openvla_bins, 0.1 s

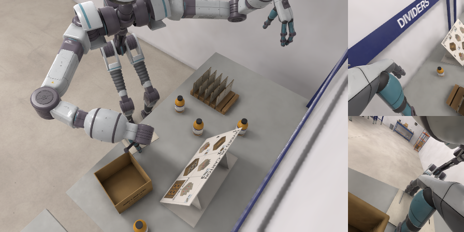R -220 138 1358, 1 54 84, -61 -66 44, 105, tips 21 -5 153, 34 119 155, 9 120 154. L 487 -396 1223, -1 57 82, -46 -73 51, 119, tips 21 13 152, 30 -130 154, 6 -130 154. Base. Camera 1213, 1 -57 -82

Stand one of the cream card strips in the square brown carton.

126 127 128 128 127 126 220 128 128 128 128 128 128 128 128 128 128 128 128 128 128 128 255 128 128 128 128 128 128 128 128 128 128 128 128
